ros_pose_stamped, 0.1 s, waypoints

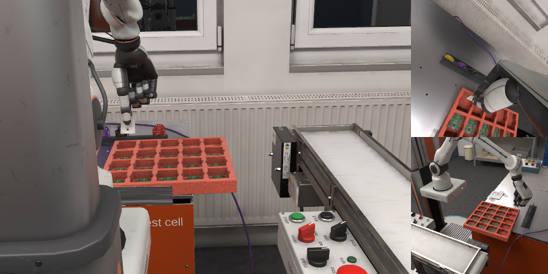R 714 -16 839, -32 0 -95, 94 -9 -32, 0, tips 22 54 177, 24 73 178, 9 62 98, -14 58 87, -31 57 79. Base. Camera -534 -179 1190, 95 -3 -31, -4 -100 -2
pose: {position: {x: 0.7145, y: -0.0161, z: 0.8392}, orientation: {x: -0.729, y: -0.664, z: 0.122, w: 0.110}}
gripper: {position: 0.0000}
thumb: {thumb_x: 0.0215, thumb_y: 0.0538, thumb_z: 0.1767}
index: {index_x: 0.0241, index_y: 0.0727, index_z: 0.1782}
middle: {middle_x: 0.0090, middle_y: 0.0620, middle_z: 0.0977}
ring: {ring_x: -0.0140, ring_y: 0.0576, ring_z: 0.0867}
little: {little_x: -0.0308, little_y: 0.0570, little_z: 0.0786}
base: {forward: 0.0000, left: 0.0000, turn_left: 0.000}

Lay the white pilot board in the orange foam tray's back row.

pose: {position: {x: 0.6920, y: -0.0108, z: 0.8212}, orientation: {x: -0.729, y: -0.657, z: 0.144, w: 0.128}}
thumb: {thumb_x: 0.0217, thumb_y: 0.0580, thumb_z: 0.1757}
index: {index_x: 0.0240, index_y: 0.0686, index_z: 0.1769}
middle: {middle_x: 0.0090, middle_y: 0.0620, middle_z: 0.0981}
ring: {ring_x: -0.0141, ring_y: 0.0578, ring_z: 0.0864}
little: {little_x: -0.0298, little_y: 0.0564, little_z: 0.0790}
base: {forward: -0.0002, left: 0.0000, turn_left: 0.000}
